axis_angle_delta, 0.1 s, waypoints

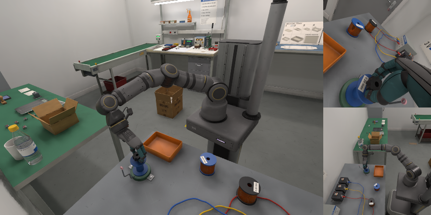R 551 -31 92, -1 0 -100, -1 100 0, 28, tips 13 19 104, 20 59 105, 6 61 105. Base. Camera 758 351 539, -58 -64 -51, -70 71 -8

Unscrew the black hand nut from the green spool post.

position: 0.1 0.0 0.0; rotation: -0.50 -0.56 -0.66 0.4; gripper: 1.4; thumb: -0.1 2.2 -0.7; index: -0.1 -0.8 -0.2; middle: -0.1 -1.1 -0.3
base: 0.1 -0.1 0.0
